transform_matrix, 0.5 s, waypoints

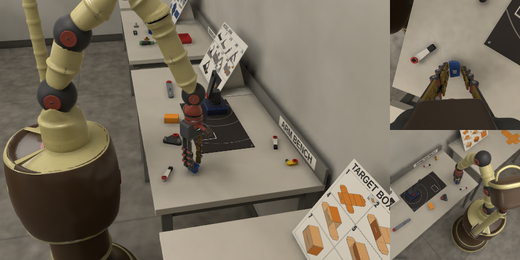R 479 -78 46, 0 0 -100, 86 51 -1, 36. Base. Camera 249 -1201 901, 17 83 -53, 98 -21 0
matrix: -0.505 0.863 -0.005 0.479 0.863 0.505 -0.003 -0.078 0.000 -0.006 -1.000 0.046; gripper: 0.036
base: 0.000 0.000 0.000

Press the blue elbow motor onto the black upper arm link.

matrix: -0.514 0.858 -0.003 0.478 0.858 0.514 -0.005 -0.078 -0.002 -0.005 -1.000 0.047; gripper: 0.000
base: 0.000 -0.001 0.000
